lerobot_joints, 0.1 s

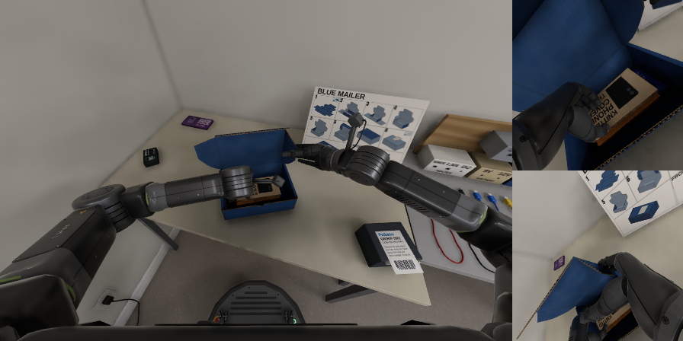R joints 47 57 -55 121 43 -44 137, 493 -112 1015, 30 92 -27, 77 -39 -51, 96, tips 15 -12 123, 21 106 124, 4 106 125, -12 106 122, -28 105 102. L joints 58 24 -79 111 23 -92 81, 441 29 874, 2 0 -100, -100 -2 -2, 38, tips 17 -20 124, 21 -73 125, 4 -73 125, -13 -74 121, -28 -75 109. Torso joints 322. Base. Head 0 49. Camera 79 -1 1410, 64 0 -76, 0 -100 0
{"right_j1.pos": 46.8, "right_j2.pos": 56.6, "right_j3.pos": -55.4, "right_j4.pos": 121.1, "right_j5.pos": 42.5, "right_j6.pos": -43.6, "right_j7.pos": 136.6, "right_grip.pos": 100, "right_thumb_x.pos": 15.1, "right_thumb_y.pos": -12.1, "right_thumb_z.pos": 122.8, "right_index_x.pos": 21.2, "right_index_y.pos": 106.0, "right_index_z.pos": 124.1, "right_middle_x.pos": 4.0, "right_middle_y.pos": 106.4, "right_middle_z.pos": 125.1, "right_ring_x.pos": -12.5, "right_ring_y.pos": 106.5, "right_ring_z.pos": 121.5, "right_little_x.pos": -28.2, "right_little_y.pos": 104.8, "right_little_z.pos": 102.0, "left_j1.pos": 58.2, "left_j2.pos": 24.2, "left_j3.pos": -79.0, "left_j4.pos": 111.5, "left_j5.pos": 22.9, "left_j6.pos": -91.7, "left_j7.pos": 80.6, "left_grip.pos": 39, "left_thumb_x.pos": 16.6, "left_thumb_y.pos": -20.5, "left_thumb_z.pos": 124.1, "left_index_x.pos": 21.2, "left_index_y.pos": -73.4, "left_index_z.pos": 125.1, "left_middle_x.pos": 3.8, "left_middle_y.pos": -72.8, "left_middle_z.pos": 125.0, "left_ring_x.pos": -12.9, "left_ring_y.pos": -73.6, "left_ring_z.pos": 121.4, "left_little_x.pos": -27.8, "left_little_y.pos": -74.8, "left_little_z.pos": 109.2, "t1.pos": 322.0, "forward.pos": 0.0, "left.pos": 0.0, "turn_left.pos": 0.0, "pan.pos": -0.1, "tilt.pos": 48.6}

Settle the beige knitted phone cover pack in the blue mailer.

{"right_j1.pos": 46.9, "right_j2.pos": 56.6, "right_j3.pos": -55.5, "right_j4.pos": 121.1, "right_j5.pos": 42.7, "right_j6.pos": -43.5, "right_j7.pos": 136.5, "right_grip.pos": 100, "right_thumb_x.pos": 15.0, "right_thumb_y.pos": -12.0, "right_thumb_z.pos": 122.8, "right_index_x.pos": 20.9, "right_index_y.pos": 106.2, "right_index_z.pos": 124.2, "right_middle_x.pos": 4.0, "right_middle_y.pos": 106.2, "right_middle_z.pos": 125.2, "right_ring_x.pos": -12.8, "right_ring_y.pos": 105.3, "right_ring_z.pos": 121.9, "right_little_x.pos": -27.6, "right_little_y.pos": 105.2, "right_little_z.pos": 101.8, "left_j1.pos": 57.6, "left_j2.pos": 24.1, "left_j3.pos": -79.7, "left_j4.pos": 111.1, "left_j5.pos": 22.3, "left_j6.pos": -91.2, "left_j7.pos": 80.9, "left_grip.pos": 27, "left_thumb_x.pos": 16.1, "left_thumb_y.pos": -31.5, "left_thumb_z.pos": 122.6, "left_index_x.pos": 21.2, "left_index_y.pos": -67.4, "left_index_z.pos": 124.6, "left_middle_x.pos": 3.8, "left_middle_y.pos": -69.8, "left_middle_z.pos": 124.5, "left_ring_x.pos": -12.9, "left_ring_y.pos": -74.3, "left_ring_z.pos": 121.4, "left_little_x.pos": -27.8, "left_little_y.pos": -74.7, "left_little_z.pos": 109.2, "t1.pos": 321.7, "forward.pos": 0.1, "left.pos": 0.0, "turn_left.pos": 0.0, "pan.pos": 0.0, "tilt.pos": 48.6}
